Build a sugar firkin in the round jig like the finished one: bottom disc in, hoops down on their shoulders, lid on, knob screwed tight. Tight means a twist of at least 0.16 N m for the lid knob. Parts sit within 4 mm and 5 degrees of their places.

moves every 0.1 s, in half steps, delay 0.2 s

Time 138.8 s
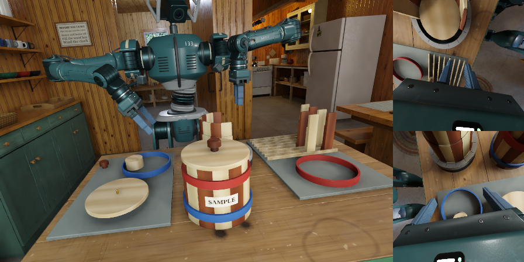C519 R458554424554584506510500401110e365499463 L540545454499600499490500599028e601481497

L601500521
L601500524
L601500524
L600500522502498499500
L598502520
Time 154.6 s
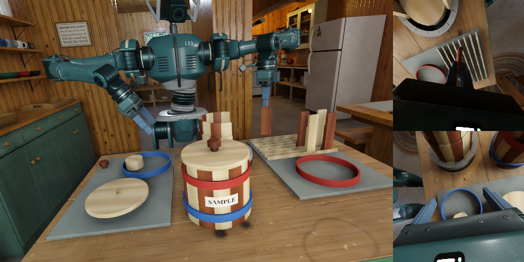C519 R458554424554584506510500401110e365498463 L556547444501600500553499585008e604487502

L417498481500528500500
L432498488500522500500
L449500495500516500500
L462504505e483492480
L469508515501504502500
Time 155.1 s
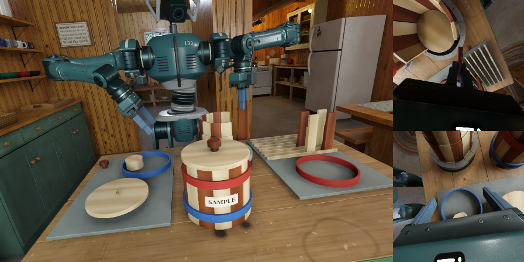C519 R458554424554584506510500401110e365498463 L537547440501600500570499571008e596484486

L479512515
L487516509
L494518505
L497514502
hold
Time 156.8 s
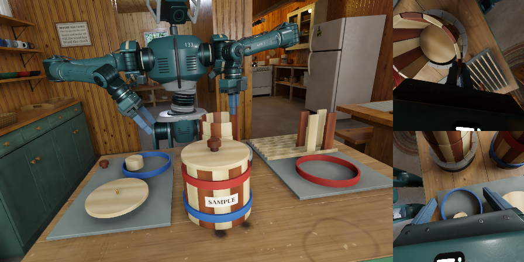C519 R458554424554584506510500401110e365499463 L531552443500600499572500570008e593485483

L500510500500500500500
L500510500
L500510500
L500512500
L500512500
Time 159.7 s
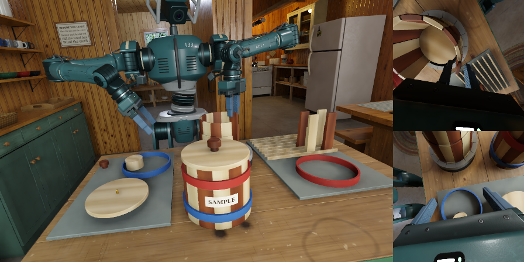C519 R458554424554584506510500401110e365499463 L530550443500600499571501570028e594484484

L590492482501466502500
L598498481501464502500
L598502481502462499500
L596502480502462499500e519504540
L595502478500464500500
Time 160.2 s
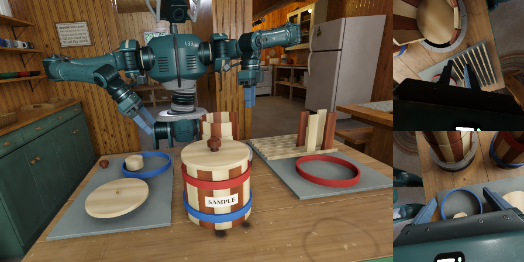C519 R458554424554584506510500401110e365499463 L547545440499600499553501585028e600485494

L597502477499464498500
L597504477499464498500
L596508475500462500500
L593506475500462500500
L591506476500464500500e500498500
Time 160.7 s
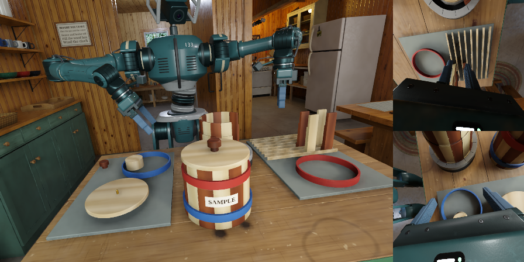C519 R458554424554584506510500401110e365499463 L573546434500600499522501598028e605487503

L584516479500468500500
L570530484499474498500
L540544494499486498500
L513546498
L502540499
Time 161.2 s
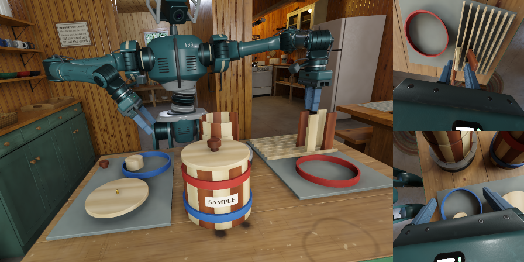C519 R458554424554584506510500401110e365499463 L596550428499600500490500600028e605489503

L500534500
L500526503
L498518501
L500512500
L499508498
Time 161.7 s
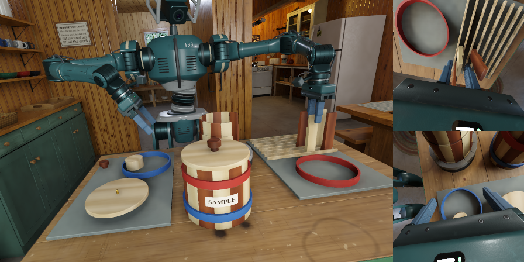C519 R458554424554584506510500401110e365499463 L598560428500600499489501599028e605492502

L499504498
hold
hold
L500500500500500500472
hold
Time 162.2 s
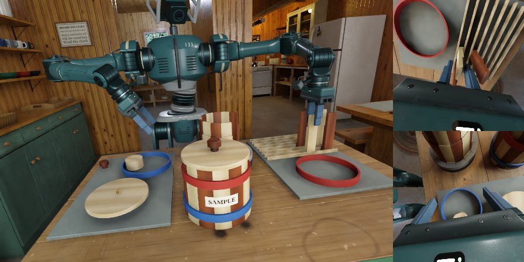C519 R458554424554584506510500401110e365499463 L598562428500600499489501599028e605492502

hold
hold
hold
hold
hold
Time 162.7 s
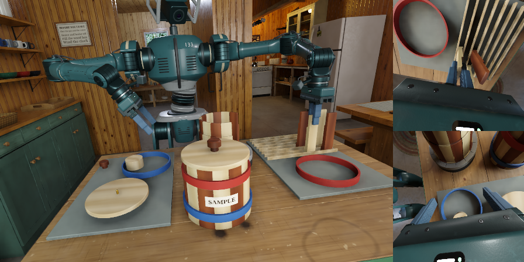C519 R458554424554584506510500401110e365499463 L598562428500600500489500599008e605492502

hold
L500494500
L500488500
L500482500
L498476501
L498466501
L496456501500502500500
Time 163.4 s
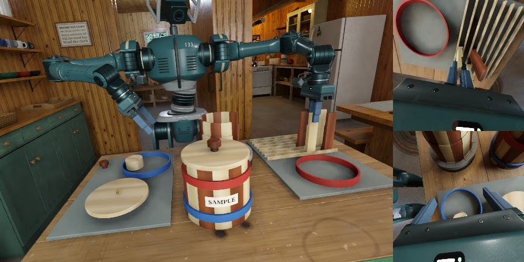C519 R458554424554584506510500401110e365499463 L598560428500600499489501599008e605492502

L482448498500512500500e499478498
L466448497502522499500
L452464495502532499500
L444488494500536500500
L442498495500538500500
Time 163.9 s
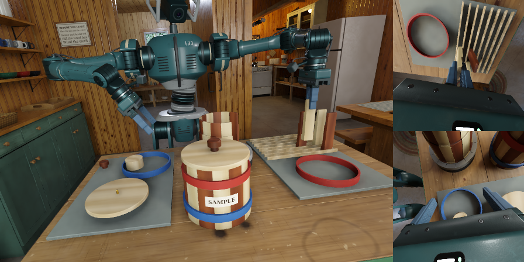C519 R458554424554584506510500401110e365498463 L593547428500600499500501600008e605488503

L444500498501538502500
L441500500501540502500
L440500502500540500500
L438500503500538500500e491492484
L439500504500538500500
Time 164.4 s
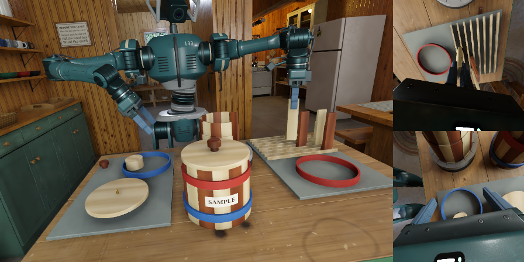C519 R458554424554584506510500401110e365498463 L577547427500600500536500593008e603487499

L439500504500538500500
L439498504500538500500
L441500503500538500500
L441500503498538501500
L441500503498538501500e484492474
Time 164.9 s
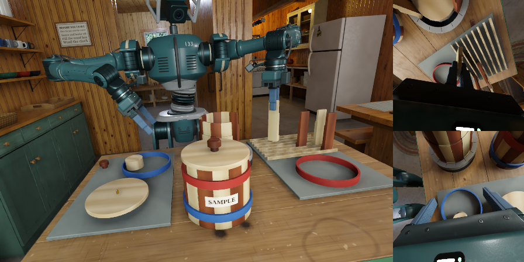C519 R458554424554584506510500401110e365499463 L559547429501600500569500573008e599486492

L441500503500540500500
L440502502500540500500
L442504502500536500500
L450502506500530500500
L458502513500524500500
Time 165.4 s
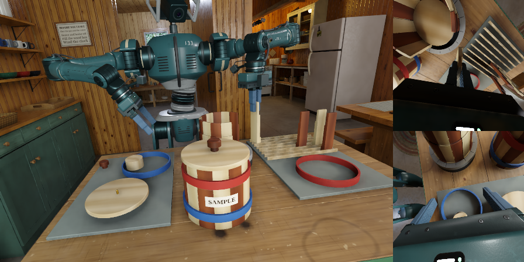C519 R458554424554584506510500401110e365498463 L545547429500600499588500547008e596485486

L468504521501516502500
L477506526e498494501
L486512525500502500500
L493514517
L497514510
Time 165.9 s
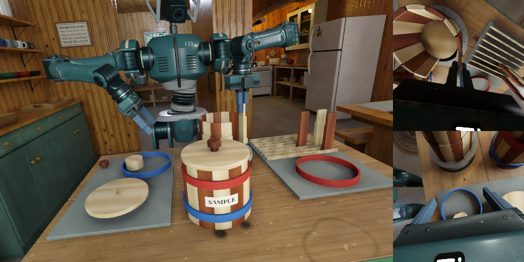C519 R458554424554584506510500401110e365499463 L536549435500600499595500532008e593484483

L500514503
hold
hold
hold
L500500500
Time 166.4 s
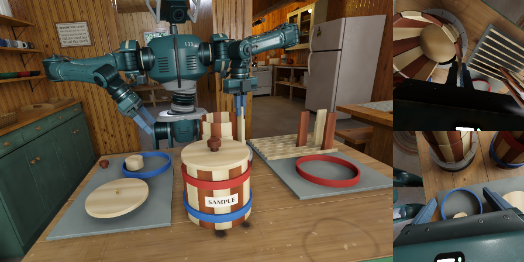C519 R458554424554584506510500401110e365499463 L535551436500600499595500532008e593485483

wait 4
L498502501
L498504501502500499500
L498506501
L500506500
L500508500
L500510500
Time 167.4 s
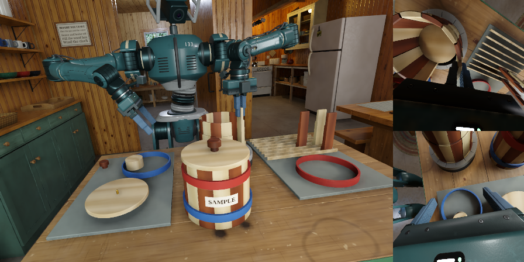C519 R458554424554584506510500401110e365499463 L535552436501600500595500532008e593486482

L499512498
L499512498
L501512502
L500512503
L500512503
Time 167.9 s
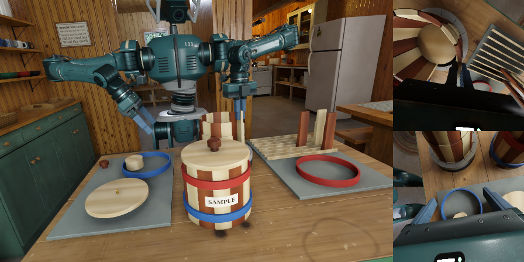C519 R458554424554584506510500401110e365499463 L535556436500600500595500532008e593487482

L498510501
L500508500
hold
L501502502
hold
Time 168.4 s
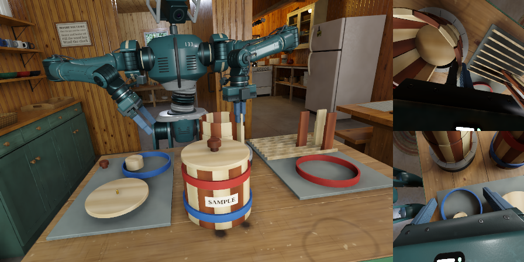C519 R458554424554584506510500401110e365499463 L535558436500600500595500532008e593488482

hold
hold
L500500500500500500520
hold
hold
hold
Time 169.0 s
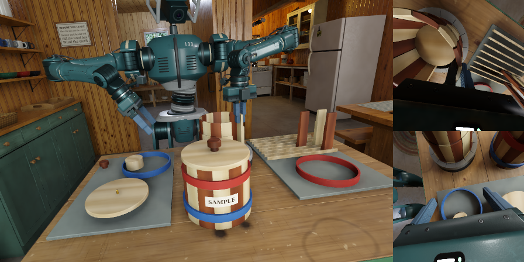C519 R458554424554584506510500401110e365499463 L535558436500600500595500532016e593488482

hold
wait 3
L500494500
L500486500
L500478500
L500470500
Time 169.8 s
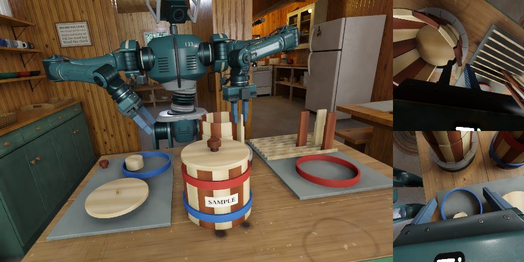C519 R458554424554584506510500401110e365499463 L535557436500600500595500532028e593488482

L500458500
L506450501500498500500
L524460502500484500500e512482521
L547476503500470500500
L558492505500464500500
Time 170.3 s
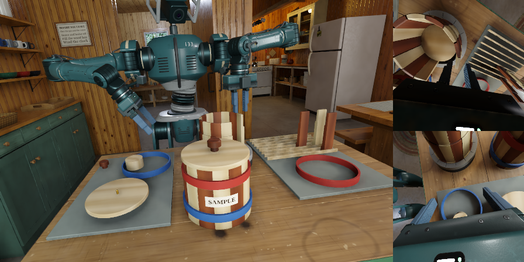C519 R458554424554584506510500401110e365499463 L536547436500600499594500534028e594485483

L561500506500464500500
L560502504500464500500
L557502503502462499500
L557502503502462499500
L558502505500464500500e519502536
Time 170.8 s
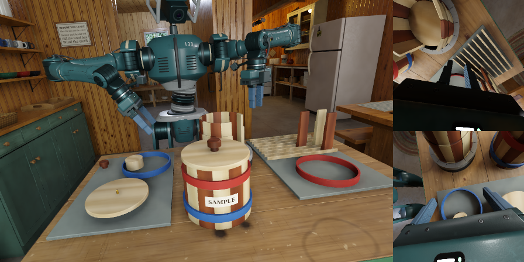C519 R458554424554584506510500401110e365499463 L551545437500600499578500563028e600485493

L559502507500464500500
L561502506500462500500
L561504506500462500500
L561502506500464500500
L561502506500464500500
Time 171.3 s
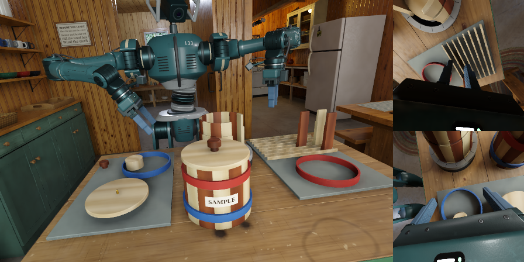C519 R458554424554584506510500401110e365498463 L567546439500600500552500586028e605487503

L560502504500462500500
L560502504500462500500
L559502507500464500500
L557502508500464500500
L556504506500464500500
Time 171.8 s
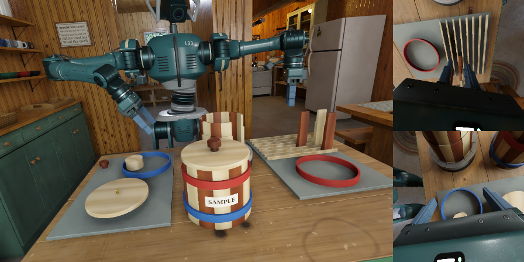C519 R458554424554584506510500401110e365498463 L583547440499600500519500598028e607489511

L552516504502466499500
L546530502502470499500
L527542500499482498500
L510546500
L500544500500500500500
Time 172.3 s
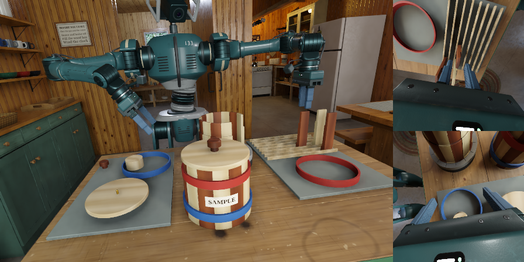C519 R458554424554584506510500401110e365498463 L597551441500600500489500599028e609491515

L499538498
L499528498
L500520500
L500512500
L500508500
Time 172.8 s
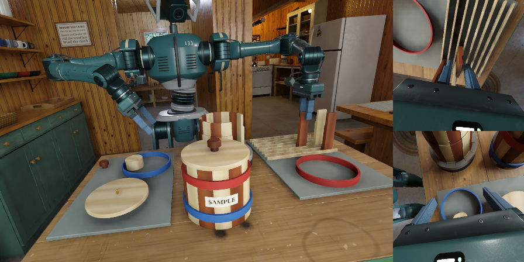C519 R458554424554584506510500401110e365498463 L597561441500600500488500599028e609493514

L500506500
hold
hold
L500498500500500500472
hold
hold
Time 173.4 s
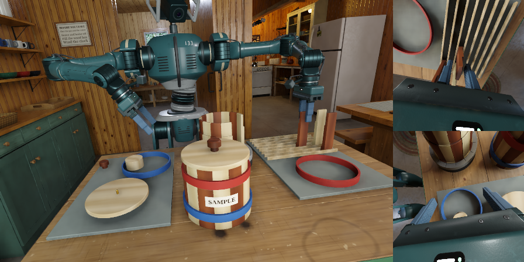C519 R458554424554584506510500401110e365498463 L597563441500600500488500599028e608494514

hold
hold
hold
hold
hold
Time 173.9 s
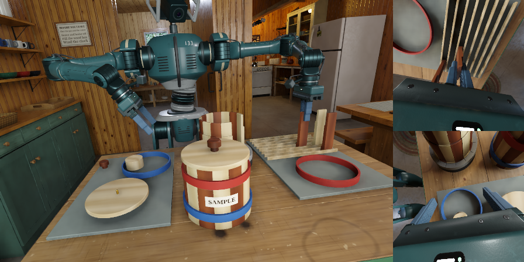C519 R458554424554584506510500401110e365498463 L597563441500600500488500599008e608494514

L500496500
L498488501
L498480501
L500476500
L500468500e500486503
Re498504501 L496458498500502500500
L483452497500514500500e498488497
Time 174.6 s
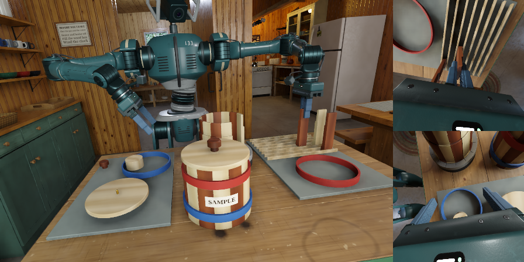C519 R458554424554584506510500401110e365498463 L597558441500600500489500599008e609492515

L468454493500526500500
L459466490500534500500
L456488490502538499500
L455500488500538500500
L456502487500538500500
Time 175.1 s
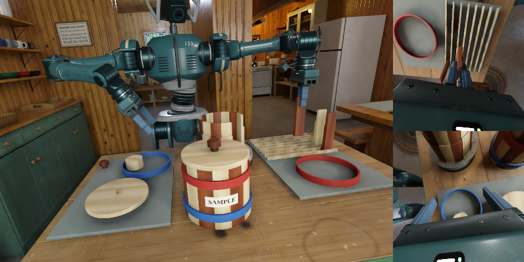C519 R458554424554584506510500401110e365499463 L591548440500600500505500600008e608490514

L455502486500538500500
L454500484500538500500
L456500480498538501500e488488469
L456498477500538503500
L458498476500538500500
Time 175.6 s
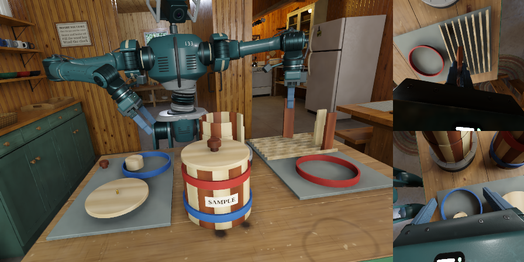C519 R458554424554584506510500401110e365499463 L579548436500600500540500592008e606489507

L458500476500538500500
L460500475500538500500
L458498476500538500500
L458500476500538500500
L459502478500538500500
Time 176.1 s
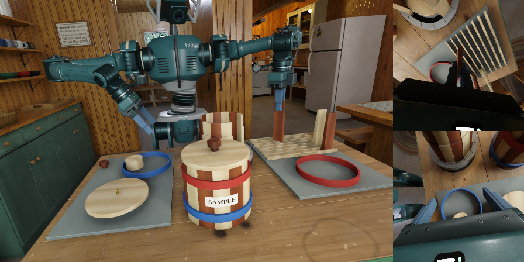C519 R458554424554584506510500401110e365499463 L566548430500600500572500570008e601486495

L459502478498538501500
L459502480498538501500
L457500484500538500500e478492469
L455498486500538500500
L455496488499538498500
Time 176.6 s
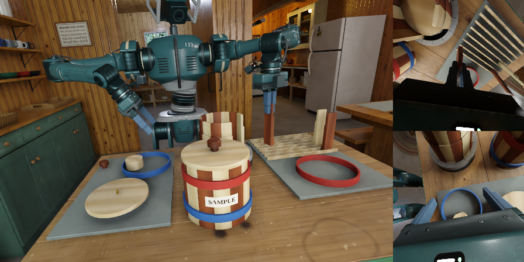C519 R458554424554584506510500401110e365499463 L555548424500600500592500540008e595486486

L455498493500538500500
L455498496500536500500
L455500496500534500500
L458500500500534500500
L463502507500530500500
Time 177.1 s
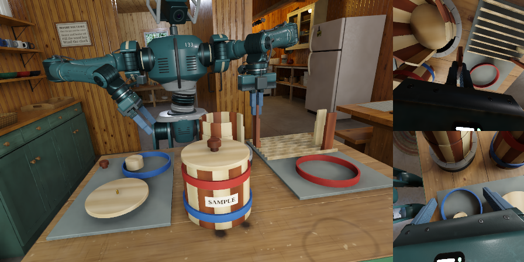C519 R458554424554584506510500401110e365499463 L543548422500600500600500506008e590485479

L474504519500518500500
L487508529500508500500e507496507
L494512526
L499516516
L500518507
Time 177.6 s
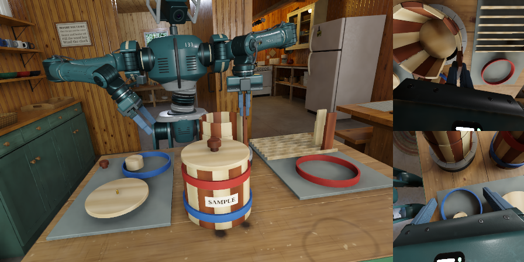C519 R458554424554584506510500401110e365499463 L536549425501600500599499488008e589485478

L501514502
hold
L502502499
hold
hold
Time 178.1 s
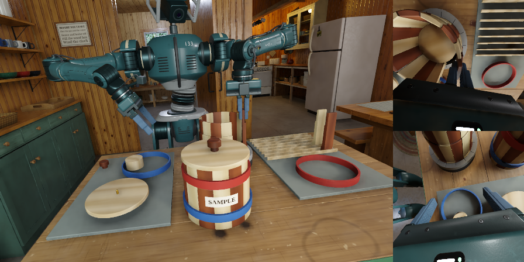C519 R458554424554584506510500401110e365499463 L536552427500600500599500488008e590486479

hold
L498500501
L497500500
L497500500
L496502501
L497504502
L498506501
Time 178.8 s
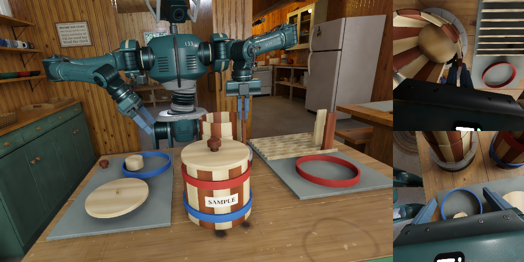C519 R458554424554584506510500401110e365499463 L536552427500600500599500488008e590486478

L500508500
L500510500
L500510500
L501510502
L500510503
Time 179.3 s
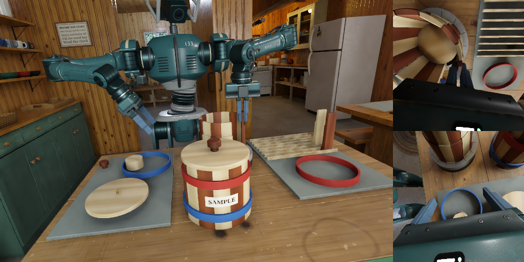C519 R458554424554584506510500401110e365499463 L535555427500600500599500488008e589488478

L500510503
L500510503
L498510501
L500508500
hold
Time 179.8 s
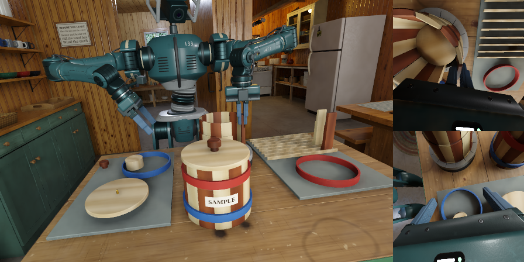C519 R458554424554584506510500401110e365499463 L535557428501600500599499488008e590489478

L500502500
hold
L500500500
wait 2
L500500500500500500520
hold
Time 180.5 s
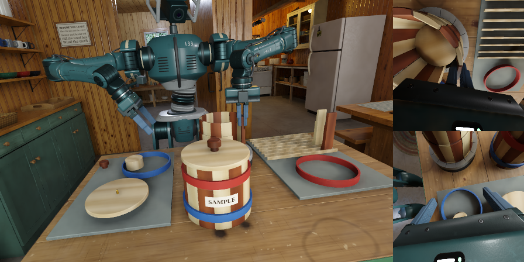C519 R458554424554584506510500401110e365499463 L535558428500600500599500488008e589489478

hold
hold
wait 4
L500494500
L502486499
L502478499
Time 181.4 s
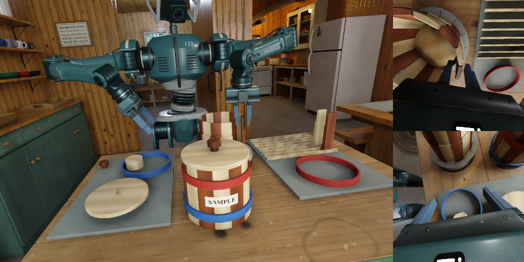C519 R458554424554584506510500401110e365499463 L535558428501600500599500488028e589489478

L500470500
L500456503e502476506
L501448502500498500500
L508458501500484500500
L517474500500470500500
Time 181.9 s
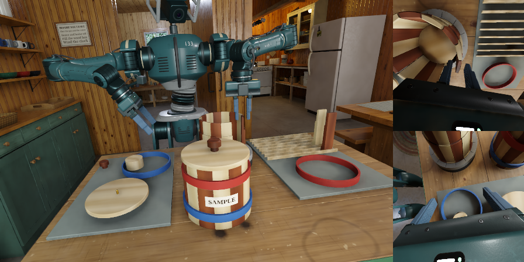C519 R458554424554584506510500401110e365499463 L536550428500600500599500488028e590485479

L522488499500462500500
L523496501500462500500
L523500501500462500500
L523502501500462500500e509496513
L520502500500462500500
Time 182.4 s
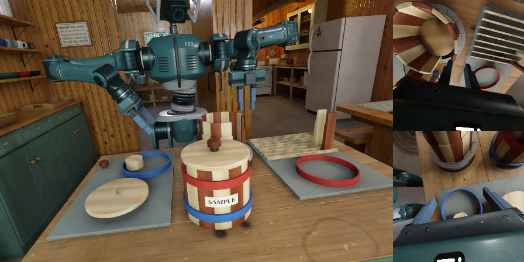C519 R458554424554584506510500401110e365499463 L540545428500600500599500513028e592484482

L520500500500462500500
L523500501500462500500
L523502501500462500500
L520502500500462500500
L520502500500462500500
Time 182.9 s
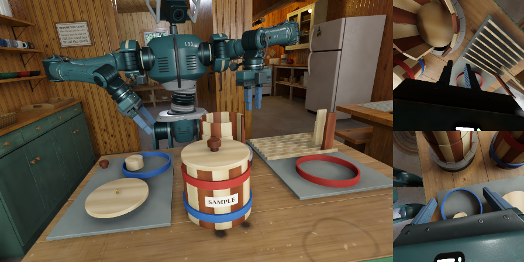C519 R458554424554584506510500401110e365499463 L546545428500600500587500550028e595484486

L523500501500462500500e507496513
L523500501500462500500
L522500499500462500500
L522500499500462500500
L520500500500462500500
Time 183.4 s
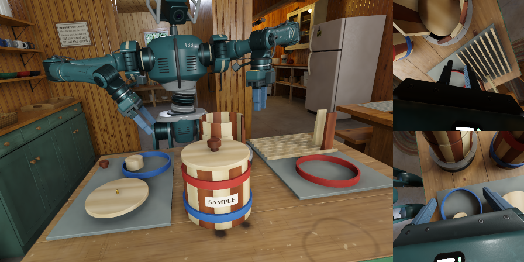C519 R458554424554584506510500401110e365500463 L552545428500600500563500577028e597484489

L520500500500462500500
L521500502500462500500
L523500501500462500500e507496510
L523500501500462500500
L521502502500462500500
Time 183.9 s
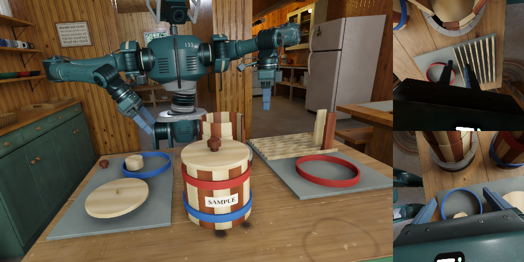C519 R458554424554584506510500401110e365499463 L557545428500600500532500595028e599484492

L521502502500462500500
L522500499500462500500
L522500499500462500500
L520500500500462500500
L520500500500462500500
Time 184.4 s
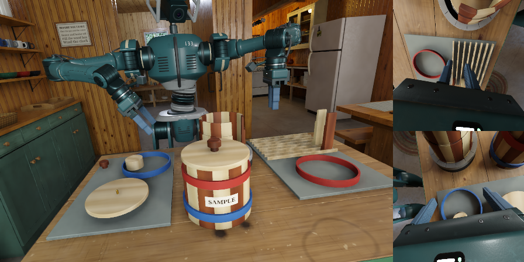C519 R458554424554584506510500401110e365499463 L563545428500600500501500600028e600485494

L522502499502462499500e502494506
L522502499502462499500
L522500499500462500500
L521500502500462500500
L521500502500462500500
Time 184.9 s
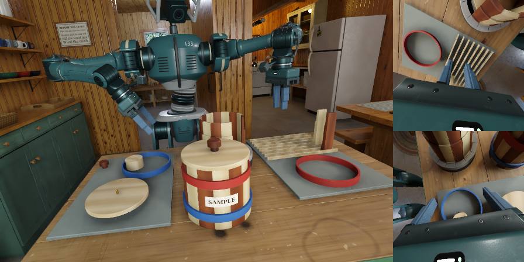C519 R458554424554584506510500401110e365499463 L568546428500600500465500594028e601484496

L521500502500462500500
L521500502500462500500
L521500502500462500500
L523500501500462500500
L522500499500464500500
